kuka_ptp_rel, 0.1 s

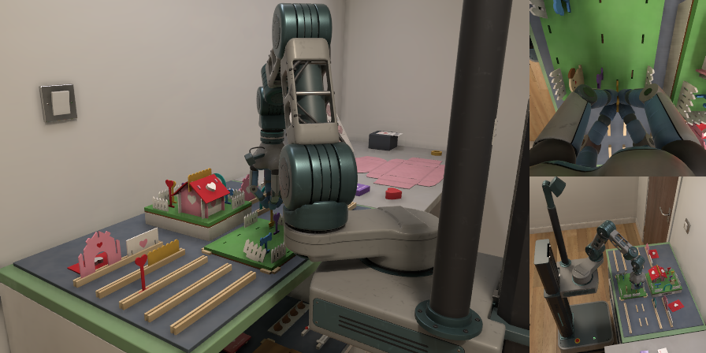R joints -43 89 18 110 -1 51 0, 440 -143 95, 1 0 -100, 71 -71 1, 3, tips 0 -11 157, 12 0 156, 0 11 158, -12 0 156. Torso joints 595. Base. Camera -152 761 470, 54 -80 -27, -83 -56 0

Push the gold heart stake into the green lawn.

PTP_REL {A1 0.03, A2 -0.11, A3 0.34, A4 0.04, A5 0.02, A6 -0.38, A7 0.06}
GRIP(0.0)
